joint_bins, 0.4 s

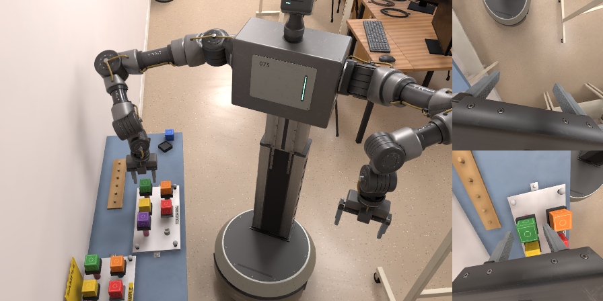R joints 69 66 -100 112 -65 -19 104, 374 -433 139, 0 0 -100, -48 88 0, 62. L joints 121 48 -125 117 -71 13 155, 465 351 371, 0 0 -100, 0 100 0, 110. Torso joints 930. Base. Camera 1271 253 1359, -67 -26 -70, -38 93 2

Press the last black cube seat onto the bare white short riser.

116 164 126 165 136 113 92 143 128 128 128 127 128 128 128 255 128 128 128 128
